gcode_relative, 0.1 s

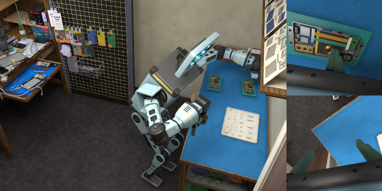R 389 -212 1057, 0 0 -100, 0 100 0, 110. L 426 648 893, 0 -1 -100, -42 91 -1, 0. Base. Camera 850 -1358 2329, -47 60 -65, 79 61 0

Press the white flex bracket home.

T2 G91 G1 X1.0 Y-2.1 Z0.7 A0.2 B0.2 C0.0 S0.0
